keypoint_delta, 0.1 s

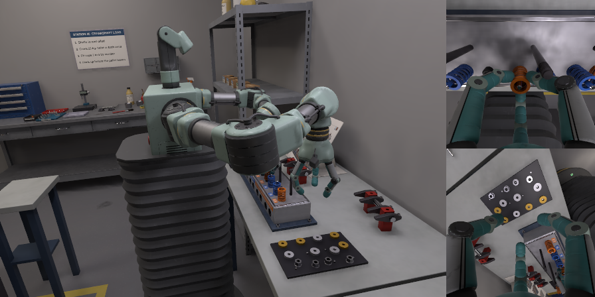R 234 390 713, 0 100 0, -64 0 77, 59, tips 0 -38 146, 32 19 146, -32 19 146. L 158 494 1071, 0 100 0, 65 0 -76, 22, tips 0 18 145, 16 -10 145, -17 -10 146. Base. Camera 625, -2 34 94, 100 6 0

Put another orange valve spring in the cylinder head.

R500500500502499497496499504t500500500i500500500m501500500 L499511500492499510509499490t500498499i498501499m502501499 B500500500
